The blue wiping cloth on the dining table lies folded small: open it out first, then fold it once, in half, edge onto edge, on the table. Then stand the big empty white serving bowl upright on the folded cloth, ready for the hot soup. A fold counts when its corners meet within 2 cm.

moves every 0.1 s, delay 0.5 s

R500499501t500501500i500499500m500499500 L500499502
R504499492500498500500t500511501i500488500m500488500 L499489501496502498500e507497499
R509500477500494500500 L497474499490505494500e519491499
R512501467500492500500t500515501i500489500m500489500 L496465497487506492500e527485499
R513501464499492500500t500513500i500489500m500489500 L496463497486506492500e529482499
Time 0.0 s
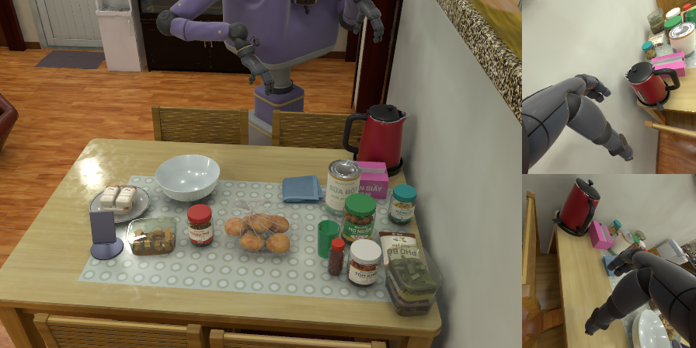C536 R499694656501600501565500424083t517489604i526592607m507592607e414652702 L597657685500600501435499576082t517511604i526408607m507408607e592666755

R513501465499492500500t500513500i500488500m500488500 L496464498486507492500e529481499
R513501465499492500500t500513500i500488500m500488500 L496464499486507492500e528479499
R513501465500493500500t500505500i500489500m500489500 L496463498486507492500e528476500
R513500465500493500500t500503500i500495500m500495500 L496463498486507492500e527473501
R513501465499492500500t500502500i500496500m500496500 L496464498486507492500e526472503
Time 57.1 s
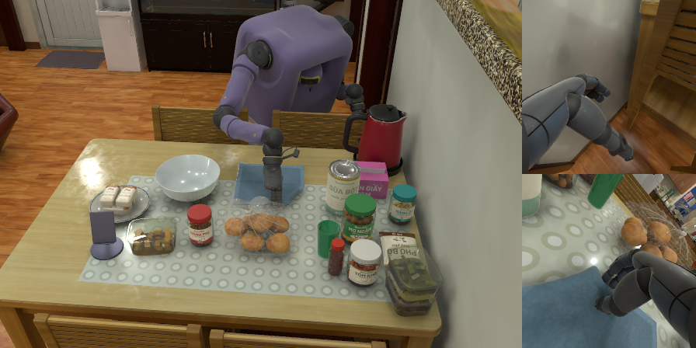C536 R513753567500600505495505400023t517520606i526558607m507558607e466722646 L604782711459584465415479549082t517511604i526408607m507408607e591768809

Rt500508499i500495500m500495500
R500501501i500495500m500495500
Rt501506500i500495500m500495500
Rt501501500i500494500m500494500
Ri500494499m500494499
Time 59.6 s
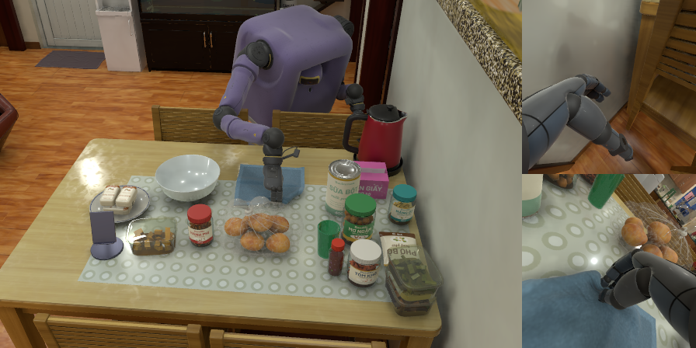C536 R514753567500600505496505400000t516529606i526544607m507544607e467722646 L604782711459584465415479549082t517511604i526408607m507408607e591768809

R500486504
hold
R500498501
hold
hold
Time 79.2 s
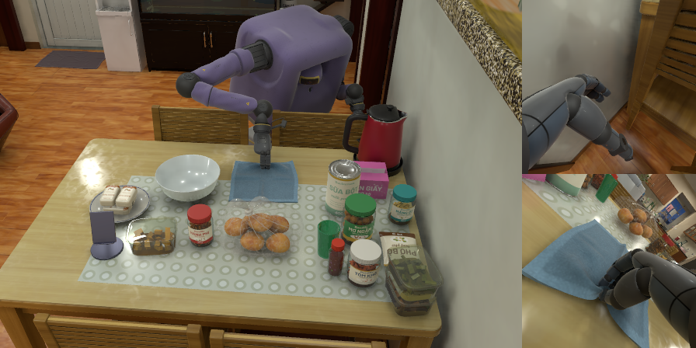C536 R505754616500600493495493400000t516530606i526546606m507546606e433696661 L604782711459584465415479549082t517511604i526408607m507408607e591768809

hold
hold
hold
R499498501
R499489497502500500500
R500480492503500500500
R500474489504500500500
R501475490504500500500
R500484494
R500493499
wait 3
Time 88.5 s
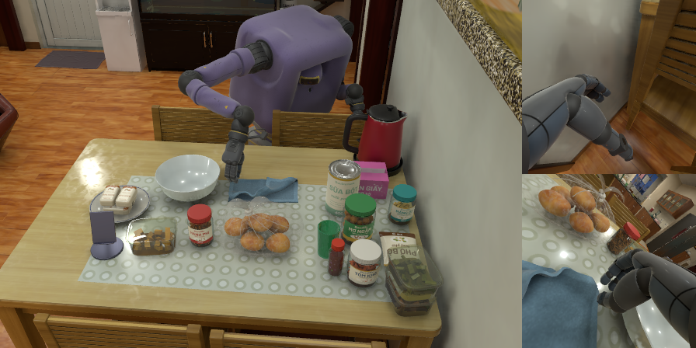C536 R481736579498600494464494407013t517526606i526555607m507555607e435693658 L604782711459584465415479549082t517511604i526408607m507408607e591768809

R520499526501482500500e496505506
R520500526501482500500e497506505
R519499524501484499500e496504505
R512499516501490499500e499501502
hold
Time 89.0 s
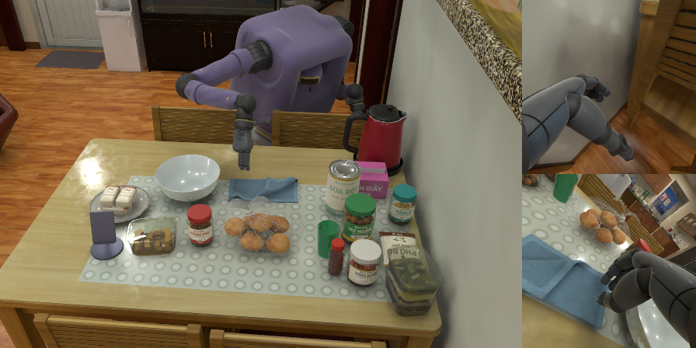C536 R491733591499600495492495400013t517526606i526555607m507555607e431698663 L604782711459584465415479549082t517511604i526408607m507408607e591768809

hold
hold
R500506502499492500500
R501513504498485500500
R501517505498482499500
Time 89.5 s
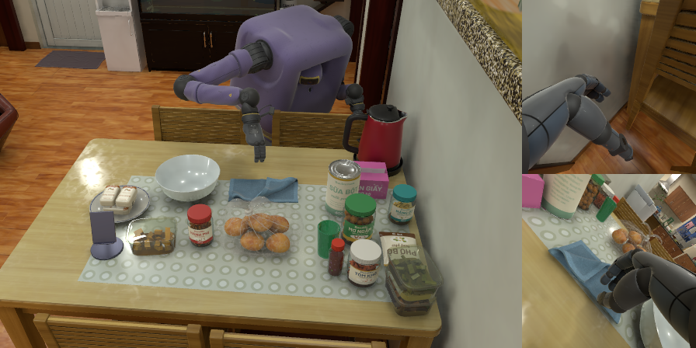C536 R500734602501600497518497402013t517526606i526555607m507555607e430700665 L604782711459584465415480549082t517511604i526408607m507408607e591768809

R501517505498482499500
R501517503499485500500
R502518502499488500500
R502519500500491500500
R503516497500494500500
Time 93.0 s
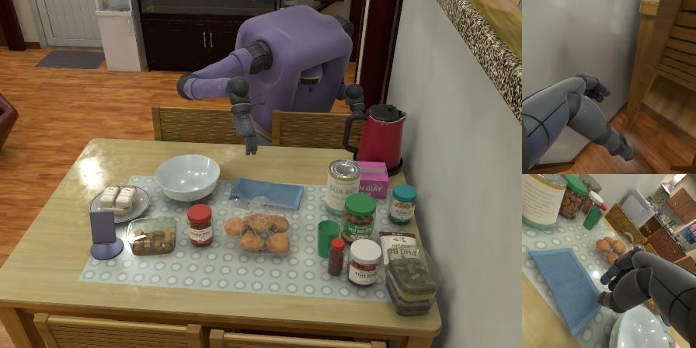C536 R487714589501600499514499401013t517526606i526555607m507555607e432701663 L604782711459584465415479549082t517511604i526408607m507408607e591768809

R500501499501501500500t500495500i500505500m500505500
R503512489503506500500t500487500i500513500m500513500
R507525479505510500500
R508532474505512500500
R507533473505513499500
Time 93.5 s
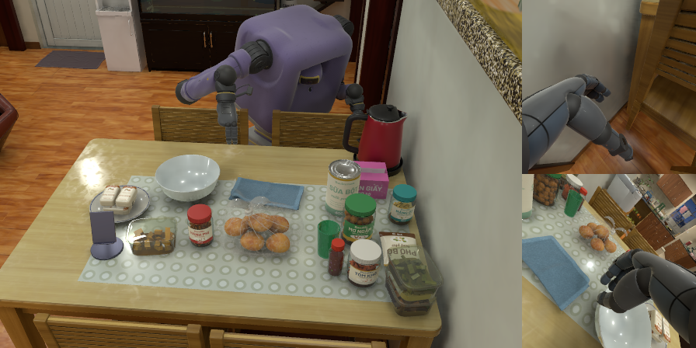C536 R478710593500600500504500400013t517526606i526555607m507555607e431704664 L604782711459584465415479549082t517511604i526408607m507408607e591768809

R507532473505513499500
R507531474505513499500e525462478
R506530475505513499500e533468476
R506529478505511499500e536479476
R504525487503507499500
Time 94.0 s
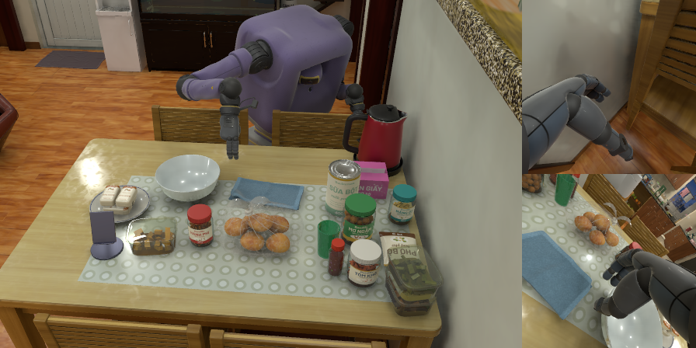C536 R480720585501600507492507401037t517514606i526567607m507567607e433697660 L604782711459584465415479549082t517511604i526408607m507408607e591768809

R502521496
R500518500
R500517502
R501514503
R501511503
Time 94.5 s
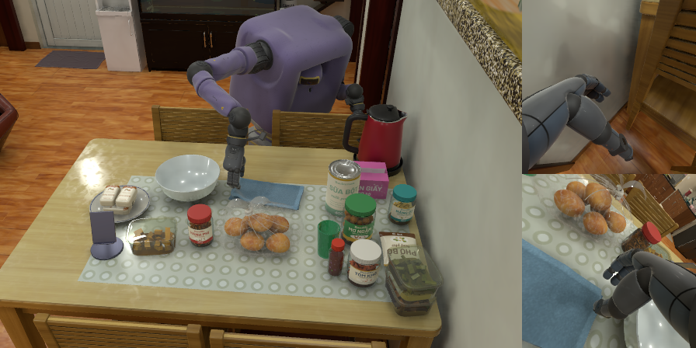C536 R485740570506598519468519407039t517513606i526567607m507567607e450679648 L604782711459584465415479549082t517511604i526408607m507408607e591769808

R500505503
hold
R500498502
hold
Rt500506500i500495500m500495500
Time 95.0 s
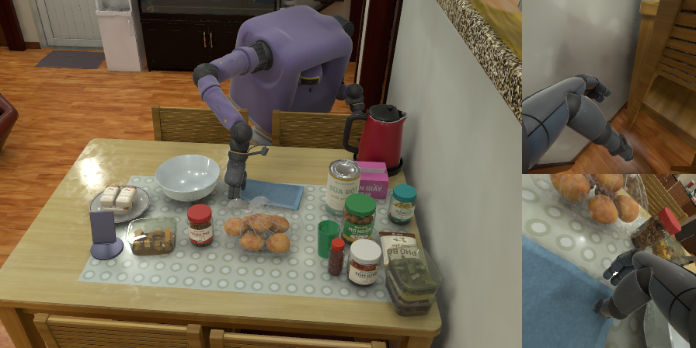C536 R485751570507598519467520408039t517513606i526567607m507567607e452681646 L604782711459584465415479549082t517511604i526408607m507408607e591769809

hold
Rt500506500i500495500m500495500
Rt500505500i500495500m500495500
Rt500504500i500495500m500495500
Rt500504500i500495500m500495500
Rt500504500i500495500m500495500
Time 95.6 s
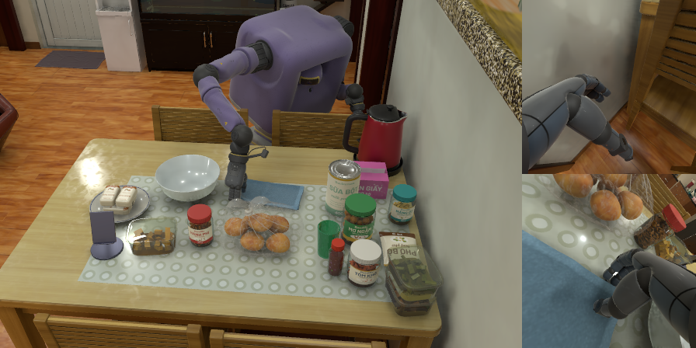C536 R485752570507598519467520408032t517517606i526564607m507564607e452681646 L604782711459584465415479549082t517511604i526408607m507408607e591769808

Rt500504500i500495500m500495500
Rt500504500i500495500m500495500
Rt500505500i500495500m500495500
Rt500505500i500495500m500495500
Rt500505500i500495500m500495500
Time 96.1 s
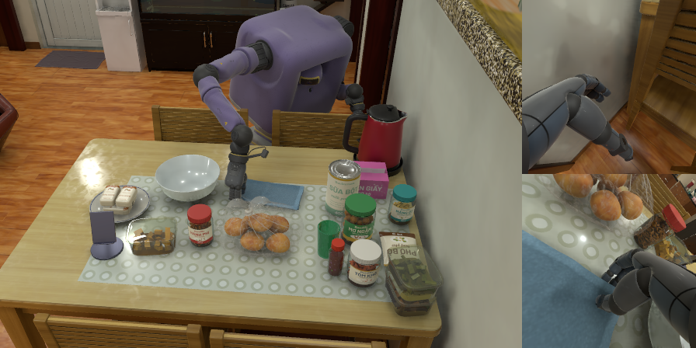C536 R485752570507598519467520408019t517522606i526557607m507557607e452681646 L604782711459584465415479549082t517511604i526408607m507408607e591769808

Rt500505500i500495500m500495500
Rt500505500i500495500m500495500
Rt499506500i500494500m500494500
Rt499506500i500494500m500494500
Rt499507499i500494499m500494499
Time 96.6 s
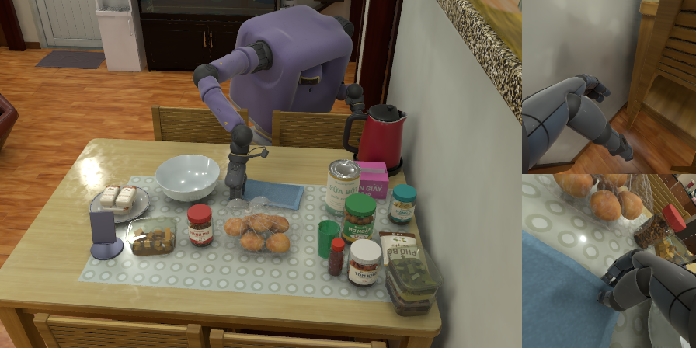C536 R485752570507598519467520408005t517529606i526550607m507550607e452681646 L604782711459584465415479549082t517511604i526408607m507408607e591769808

Rt501515495i500491495m500494497
Rt502526490i500484491m500490495
Rt503533484i500479487m500487493
hold
hold
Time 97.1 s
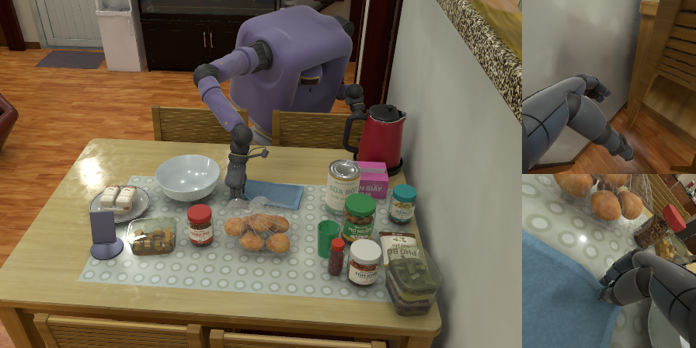C536 R485752570507598519467520408000t517532607i526545608m507545608e452681646 L604782711459584465415479549082t517511604i526408607m507408607e591769808

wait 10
R500497501
R501492501
R502486501
R502483501
R501484501
R501489502
hold
hold
hold
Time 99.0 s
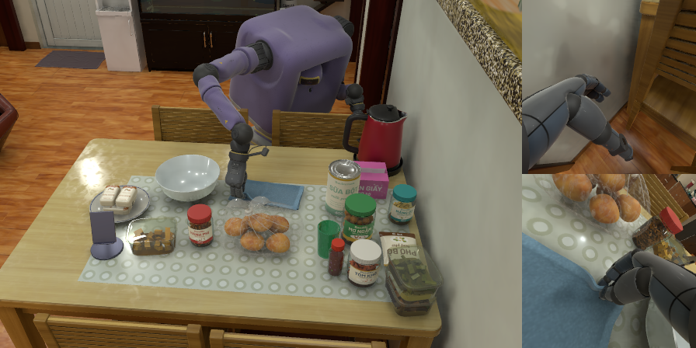C536 R486749570506598519467520408000t517533607i526544608m507544608e451680647 L604782711459584465415479549082t517511604i526408607m507408607e591769808

R499504502
R498509502
R497511502
R497510502
R498505503
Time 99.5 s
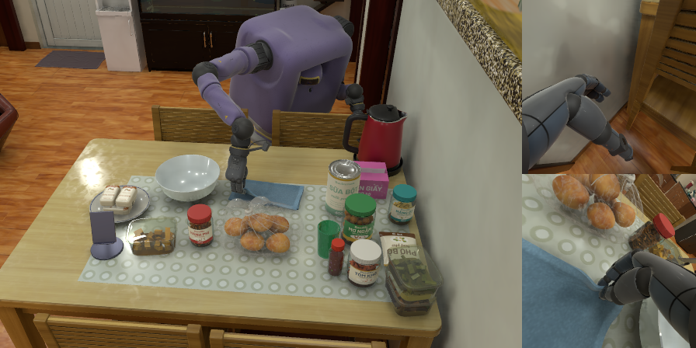C536 R486746570506598519467520408000t517533607i526544608m507544608e451679647 L604782711459584465415479549082t517511604i526408607m507408607e591769808

R499500502
hold
hold
hold
hold
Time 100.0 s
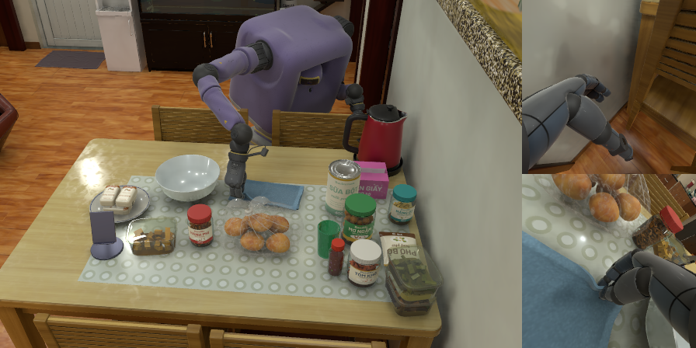C536 R485751570506598519467520408000t517533607i526544608m507544608e451681647 L604782711459584465415479549082t517511604i526408607m507408607e591769808

hold
R500497501
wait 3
R500498502t503527488i500483490m500491495
Rt501508496i500499496m500504498
Rt500486499i500518499m500515499
Rt500478499i500523499m500524499
Rt500474499i500524499m500523499
Rt500485499i500513499m500513499
Rt500495500i500504500m500504500
hold
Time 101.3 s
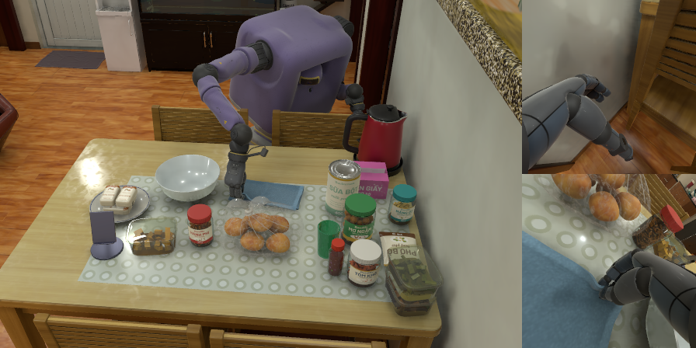C536 R485751570507598519467520408000t517533606i526549607m507549607e451681647 L604782711459584465415479549082t517511604i526408607m507408607e591769808

hold
hold
hold
hold
hold
hold
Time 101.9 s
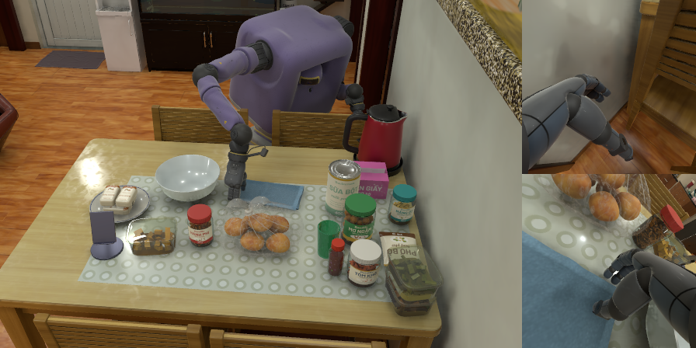C536 R485751570507598519467520408043t517511606i526569607m507569607e451681647 L604782711459584465415479549082t517511604i526408607m507408607e591769808

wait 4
R500492501
R500482500
R500475503499500501500
R500474509498500501500
R499475518496500501500
R499476528493500503500
R500476535491500504500
R500476539489499504500
R500481532491499503500e483533516
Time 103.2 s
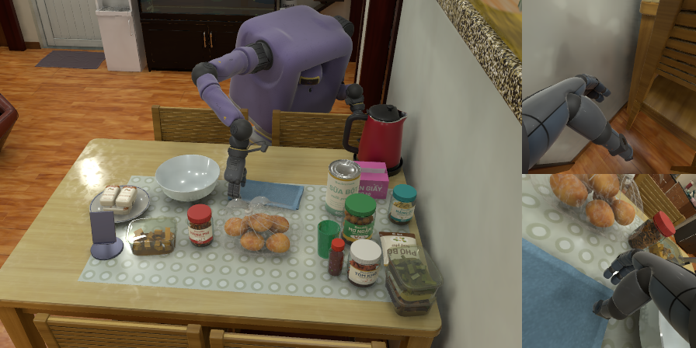C536 R485744570506598518467518408043t517511606i526569607m507569607e448680649 L604782711459584465415479549082t517511604i526408607m507408607e591769808

R500490516
hold
hold
hold
hold
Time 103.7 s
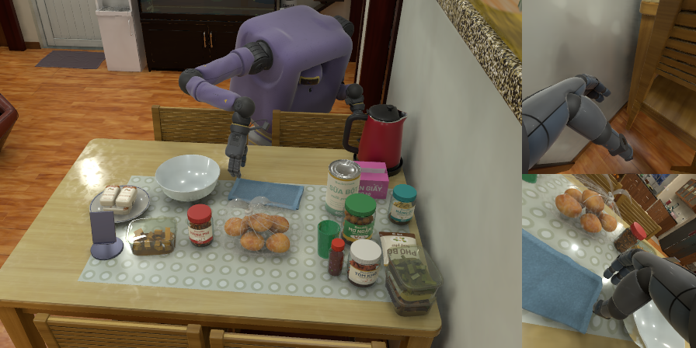C536 R484731586500600501467501406043t517511606i526569607m507569607e434697660 L604782711459584465415479549082t517511604i526408607m507408607e591769809

R496497505495505503500t500501500i500498500m500498500
R492496509491510507500
R491496510489511508500
R492496510489511508500
R492495510489511508500
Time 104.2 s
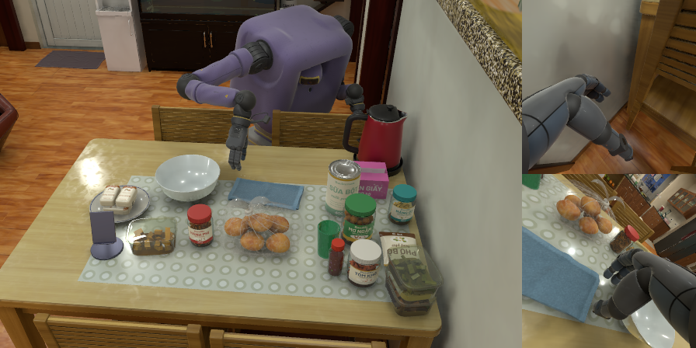C536 R484730588499600500467500406043t517511606i526569607m507569607e434697660 L604782711459584465415479549082t517511604i526408607m507408607e591768809

R492495509489511509500
R491496509489511509500
R491495509489511508500
R492496510489511508500
R493496509490510508500
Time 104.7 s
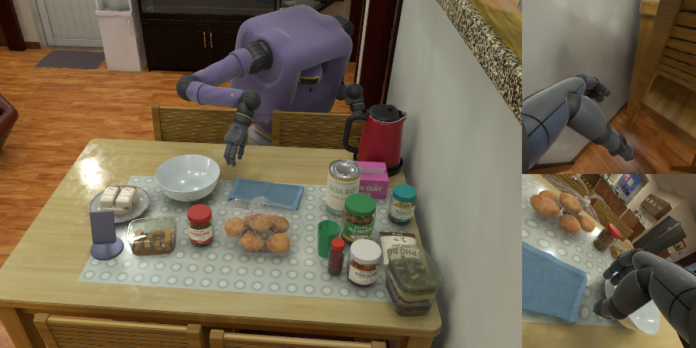C536 R479729591486598484452479415040t517512606i526568607m507568607e433699661 L604782711459584465415479549082t517511604i526408607m507408607e591768809

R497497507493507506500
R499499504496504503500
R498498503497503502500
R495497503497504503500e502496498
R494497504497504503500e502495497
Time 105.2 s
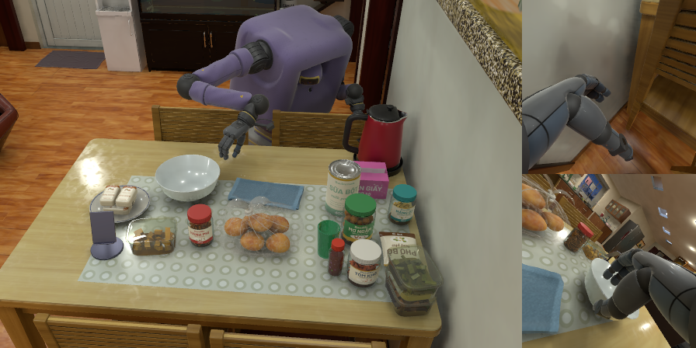C536 R475727595468590471442457431040t517512606i526568607m507568607e434696660 L604782711459584465415479549082t517511604i526408607m507408607e591768809

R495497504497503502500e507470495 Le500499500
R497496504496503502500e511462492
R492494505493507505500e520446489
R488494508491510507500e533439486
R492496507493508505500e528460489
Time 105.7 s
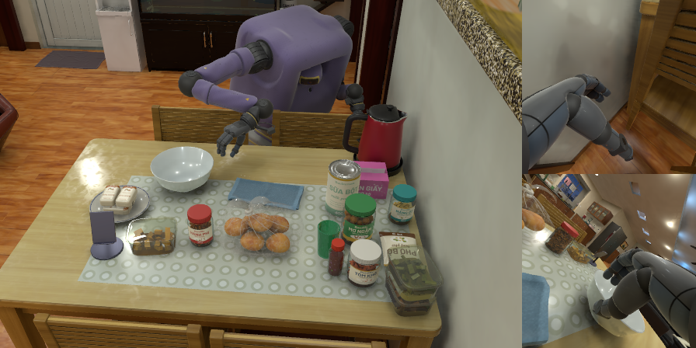C536 R472727597458584466439446442040t517512606i526568607m507568607e436692657 L604782711459584465415479549082t517511604i526408607m507408607e591768809

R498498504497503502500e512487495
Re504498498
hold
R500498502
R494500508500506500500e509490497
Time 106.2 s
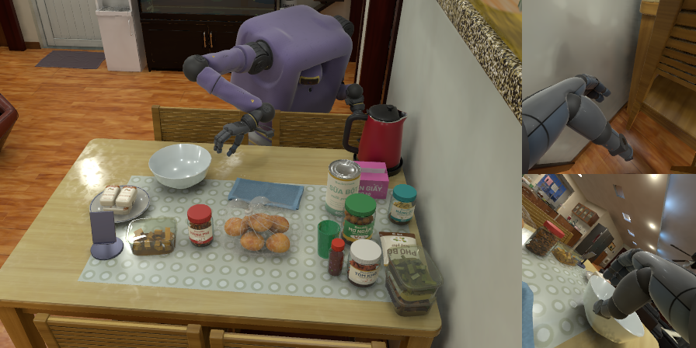C536 R469726599447576462439435455040t517512606i526568607m507568607e447670652 L604782711459584465415479549082t517511604i526408607m507408607e591768809

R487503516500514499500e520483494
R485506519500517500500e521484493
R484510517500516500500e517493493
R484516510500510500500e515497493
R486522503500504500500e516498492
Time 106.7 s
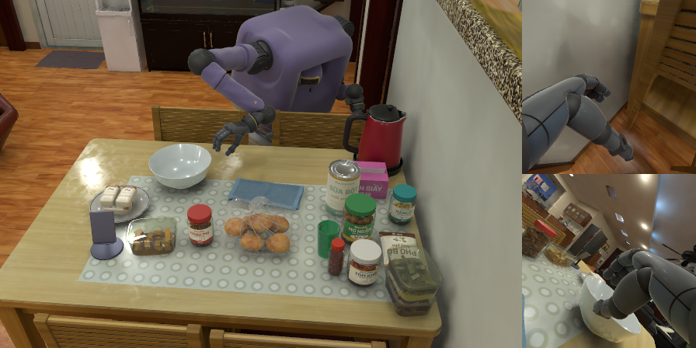C536 R469726599446575463438434457040t517512606i526568607m507568607e449668652 L604782711459584465415479549082t517511604i526408607m507408607e591769808

R487523499e517501491
R489522498e511505492
R490520497e505511493
R491518498e502514494
R494511499
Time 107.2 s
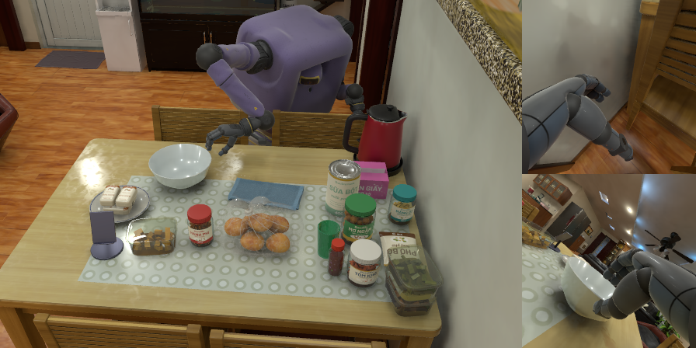C536 R460733607439575477429434473040t517512606i526568607m507568607e458663648 L604782711459584465415479549082t517511604i526408607m507408607e591769809

R498503500
hold
hold
Rt500505500i500495500m500495500
hold
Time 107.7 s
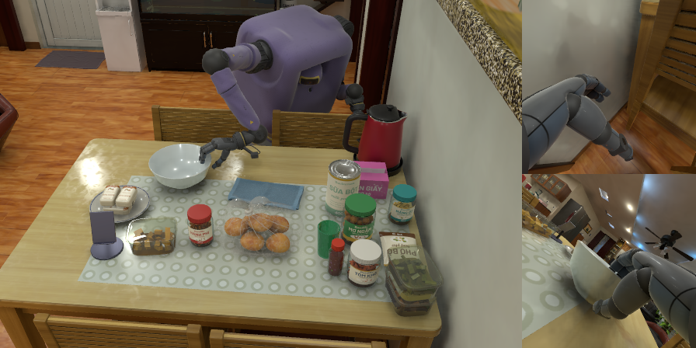C536 R455745605438575478429434474040t517512606i526568607m507568607e461668645 L604782711459584465415479549082t517511604i526408607m507408607e591769809

Rt500505500i500495500m500495500
Rt500505500i500495500m500495500
Rt500504500i500495500m500495500
Rt500505500i500495500m500495500
Rt500505500i500495500m500495500
Rt500505500i500495500m500495500
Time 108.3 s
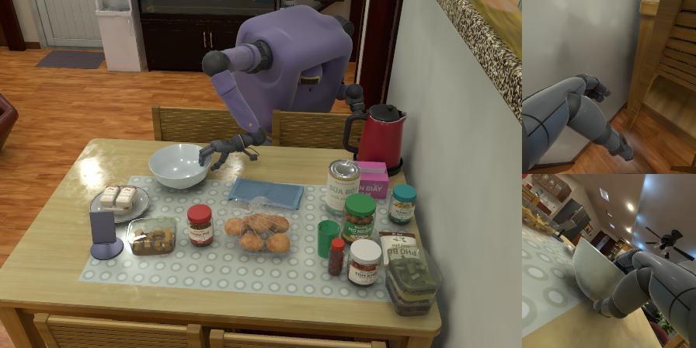C536 R454746605439576477429434474034t517515606i526564607m507564607e461668645 L604782711459584465415479549082t517511604i526408607m507408607e591769809

Rt500505500i500495500m500495500
Rt500505500i500495500m500495500
Rt500506500i500495500m500495500
Rt500506500i500495500m500495500
Rt500506500i500499500m500494500
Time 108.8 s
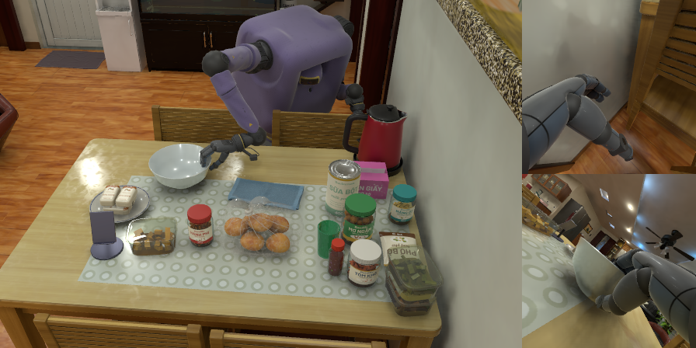C536 R454746605439576477429435474019t517522606i526556607m507556607e461668645 L604782711459584465415479549082t517511604i526408607m507408607e591769808

Rt500506500i500501500m500498500
Rt500508497i500494497m500496498
Rt502518492i500487493m500492496
Rt503526487i500481489m500488494
hold
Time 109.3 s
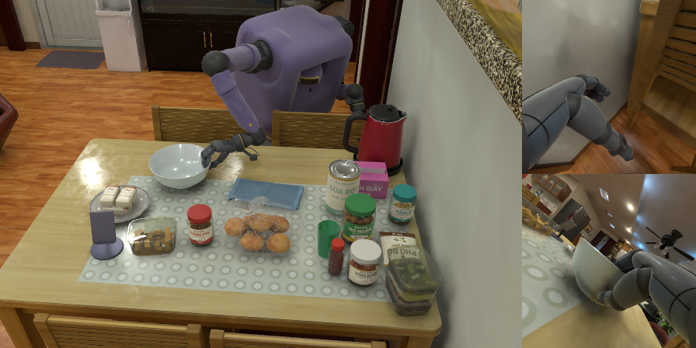C536 R454746605438576477429434474005t517529606i526550607m507550607e461668645 L604782711459584465415479549082t517511604i526408607m507408607e591769808

Ri500481490
hold
hold
hold
hold
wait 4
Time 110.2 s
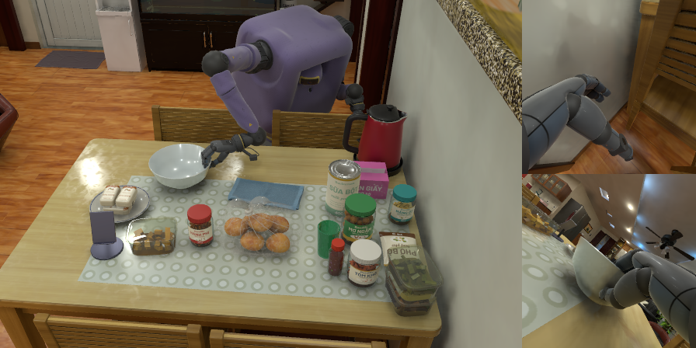C536 R454746605439576477429435474001t517532605i526549606m507549606e461668645 L604782711459584465415479549082t517511604i526408607m507408607e591769808

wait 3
R500494502
R500484502
R500475501
R500471501
R502470502
R504470501
R509474500499498502500e507485504
R519482499499494502500e513489499
R530488498499490502500e517494495
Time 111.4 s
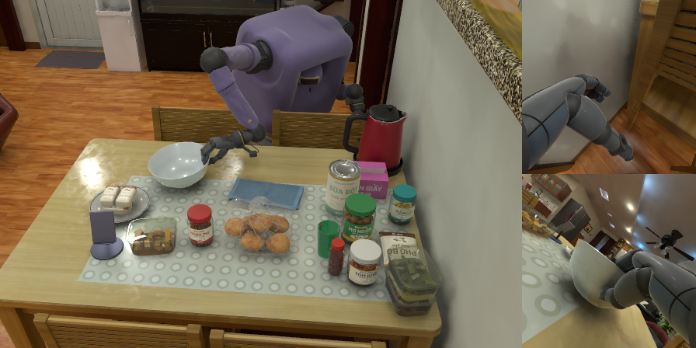C536 R454740605439576478429435474002t517532605i526549607m507549607e458663648 L604782711459584465415479549082t517511604i526408607m507408607e591769809

R537493498499488502500e521498492
R540496497499487502500e523498491
R542496497499487501500e526498491
R542496497499487501500e529499491
R541496497499487502500e528498492
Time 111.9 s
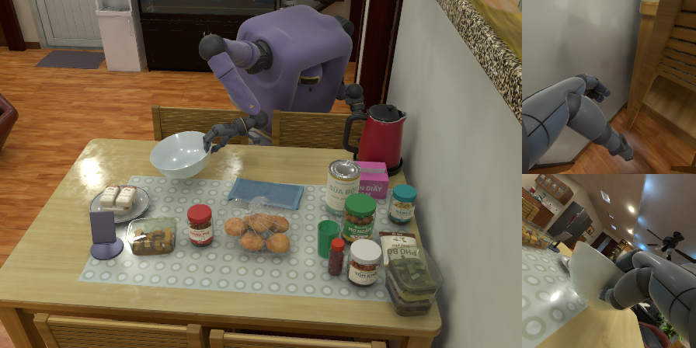C536 R461729604441576474430435469002t517532605i526549607m507549607e461655651 L604782711459584465415479549082t517511604i526408607m507408607e591768809

R541496496499487501500e528498494
R542496496499487501500e527498495
R541496497499487502500e520506493
R541495497498487501500e516508493
R540496497499487501500e514510493
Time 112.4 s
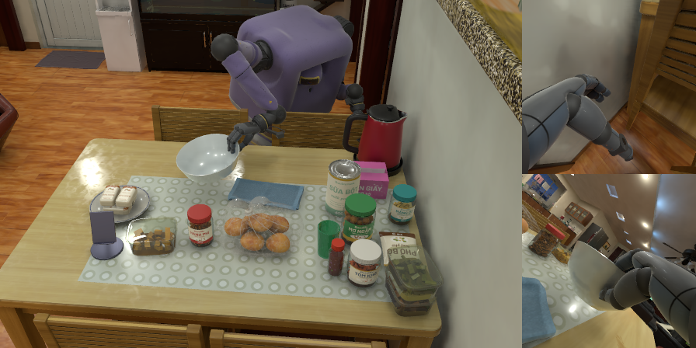C536 R481728602448576461438435455002t517532605i526549607m507549607e470654647 L604782711459584465415480549082t517511604i526408607m507408607e591769809

R540496496499487501500e515509494
R534499497498488501500e512513493
R523505499498492501500e509516492
R511508500e510512494
R503504501
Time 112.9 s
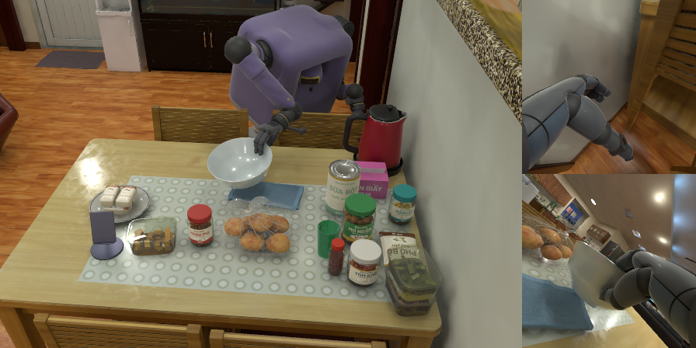C536 R503728599459576450451435441002t517532605i526549607m507549607e481655644 L604782711459584465415480549082t517511604i526408607m507408607e591768809

hold
R500496502498499501500
Rt505525488i500481489m500489494
R500496502497500501500
hold
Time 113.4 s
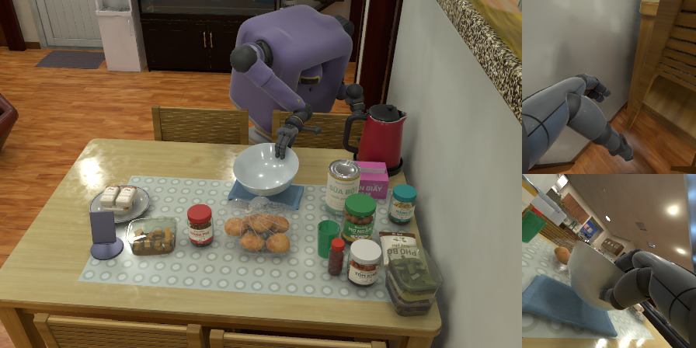C536 R519731597468577444462436433002t517532605i526549607m507549607e486662641 L604782711459584465415479549082t517511604i526408607m507408607e591768809

hold
R500498501498500502500
R500500501497500503500
R500502501496500503500
R500502501496500503500
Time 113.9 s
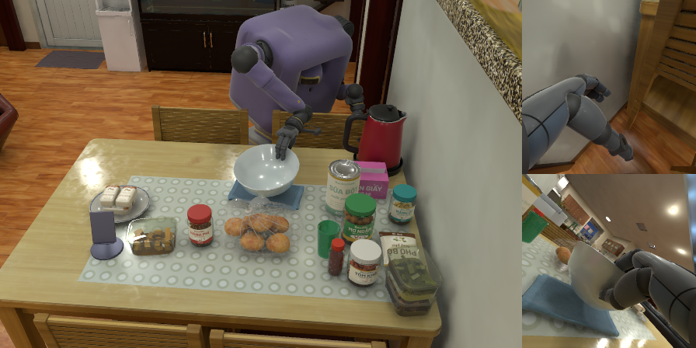C536 R519731597469576443462435434002t517532605i526549607m507549607e486662641 L604782711459584465415479549082t517511604i526408607m507408607e591768809

R500502501496500503500
R501502501495500503500
R501502501495500503500
R500502501496500503500
R500503502496500503500e505509497
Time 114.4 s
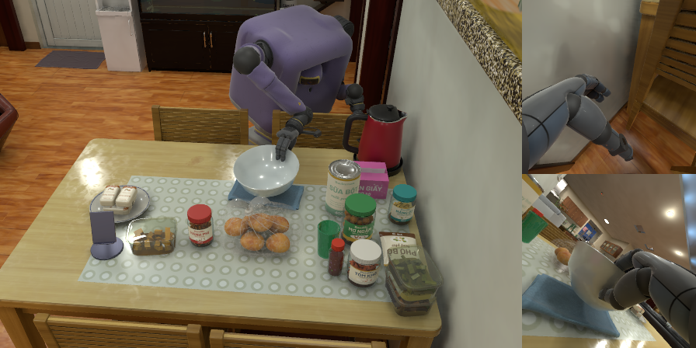C536 R519733596467574441464433436002t517532605i526549607m507549607e489664640 L604782711459584465415479549082t517511604i526408607m507408607e591768809

R500503502496500503500
R500503501495500503500
R501502501495500503500
R501502501496500503500e504510497
R500502501496500503500
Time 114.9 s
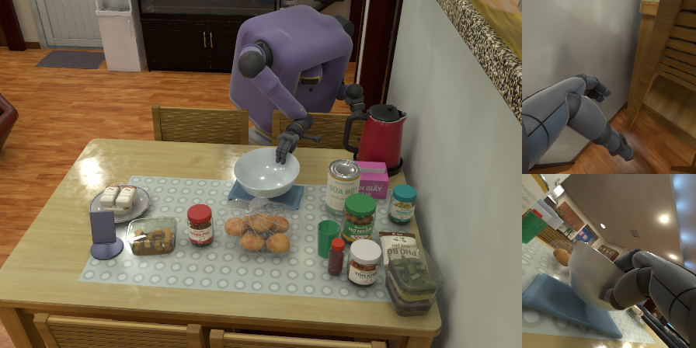C536 R519736596464570438467428439002t517531605i526549607m507549607e492667639 L604782711459584465415479549082t517511604i526408607m507408607e591768809

R500503501
R500501502
R500500502
R500501502
R500501501
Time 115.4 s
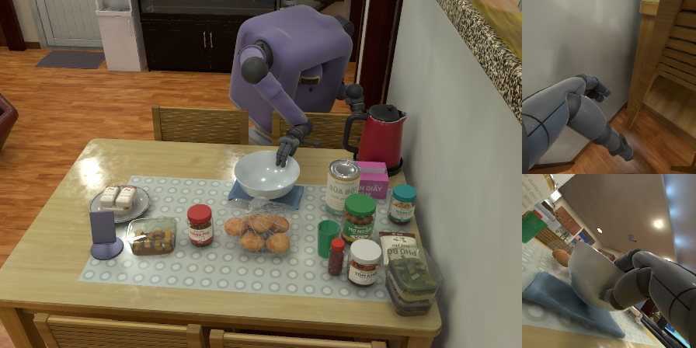C536 R519739596462565434469424443002t517531605i526549607m507549607e494672637 L604782711459584465415479549082t517511604i526408607m507408607e591768809

R500500501
R500500502
R501501502
R501501502
R500500502
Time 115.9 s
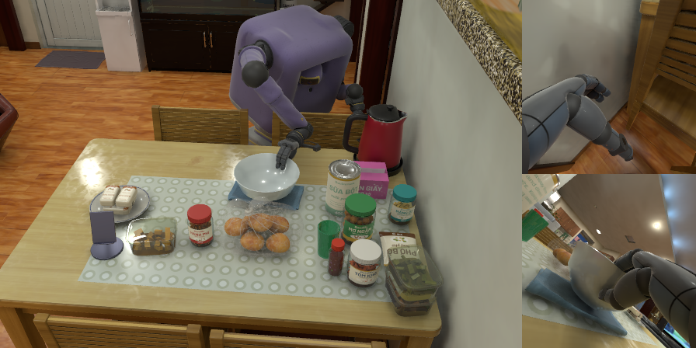C536 R519742596461564434470423443002t517531605i526549607m507549607e495674637 L604782711459584465415479549082t517511604i526408607m507408607e591768809

R500500501
R500501501
Rt503524489m500488494
hold
hold
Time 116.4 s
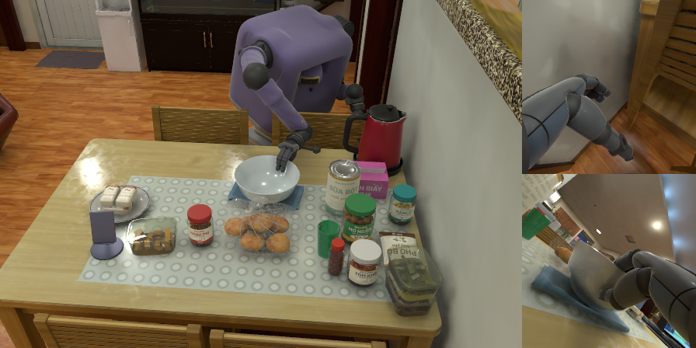C536 R519744596461564434470423443002t517532605i526549607m507549607e496675637 L604782711459584465415479549082t517511604i526408607m507408607e591768809

R499499501501500499500t502518493i500486493m500492496
Rt501505498i500496498m500498499
Rt500499500i500501500m500501500
R500499501499500501500t500497500i500504500m500504500
Rt500495500i500506500m500506500
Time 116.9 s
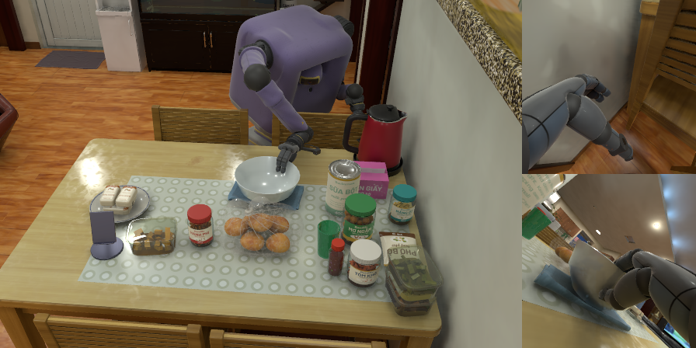C536 R519745596461564433470423444002t517532605i526549607m507549607e496676637 L604782711459584465415479549082t517511604i526408607m507408607e591768809

Rt500481500i500518499m500517499
Rt500478500i500519499m500514499
Rt500485500i500514499m500513499
Ri500506500
Rt500499500i500502500m500502500
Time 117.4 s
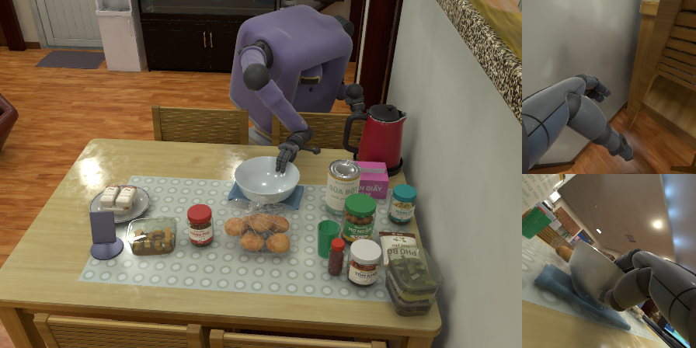C536 R519745596461564434470423443009t517529605i526553607m507553607e496676637 L604782711459584465415479549082t517511604i526408607m507408607e591768809

hold
hold
hold
hold
hold
hold
